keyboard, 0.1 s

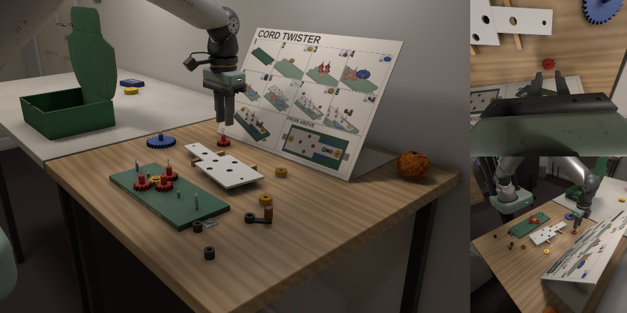R -30 315 1010, 0 100 0, -62 0 78, 26. Camera 383, -1 38 93, 100 2 0

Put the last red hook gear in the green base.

> f3
